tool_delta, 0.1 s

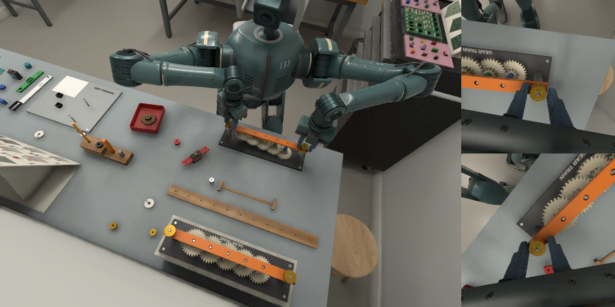R 36 683 526, 0 100 0, 60 0 -80, 32. L 302 681 434, 0 100 0, 90 0 -43, 32. Base. Camera 785, 5 86 50, 100 -5 0

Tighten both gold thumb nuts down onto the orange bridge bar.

R500500500500500440500 L500499500500500440500
